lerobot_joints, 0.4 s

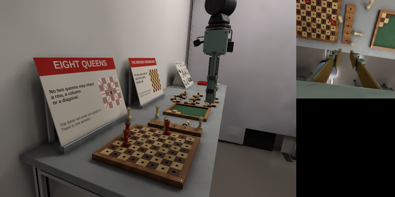R joints 26 46 95 0 40 -26, 769 -356 1033, -2 1 -100, 0 -100 -1, 40. Torso joints 266. Camera 716 395 1181, 39 -89 -24, -91 -41 4
{"j1.pos": 25.8, "j2.pos": 46.2, "j3.pos": 95.2, "j4.pos": 0.4, "j5.pos": 39.8, "j6.pos": -26.3, "grip.pos": 23, "t1.pos": 265.9}

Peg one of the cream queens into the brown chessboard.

{"j1.pos": 26.9, "j2.pos": 52.1, "j3.pos": 90.8, "j4.pos": 0.0, "j5.pos": 37.0, "j6.pos": -27.0, "grip.pos": 23, "t1.pos": 266.0}
